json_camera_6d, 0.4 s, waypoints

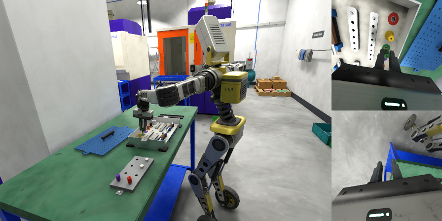R 365 -194 1568, 5 95 31, 9 31 -95, 24. L -137 109 1022, -6 93 36, -94 -17 29, 14. Base. Camera 478, -5 -95 -32
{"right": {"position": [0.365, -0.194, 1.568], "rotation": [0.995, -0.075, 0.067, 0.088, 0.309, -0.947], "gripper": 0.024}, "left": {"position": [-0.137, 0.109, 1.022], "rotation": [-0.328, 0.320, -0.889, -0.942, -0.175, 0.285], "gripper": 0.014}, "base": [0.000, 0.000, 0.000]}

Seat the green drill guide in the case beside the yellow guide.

{"right": {"position": [0.365, -0.194, 1.568], "rotation": [0.995, -0.075, 0.067, 0.088, 0.309, -0.947], "gripper": 0.024}, "left": {"position": [-0.137, 0.114, 1.024], "rotation": [-0.328, 0.319, -0.889, -0.942, -0.175, 0.285], "gripper": 0.000}, "base": [0.000, 0.000, 0.000]}
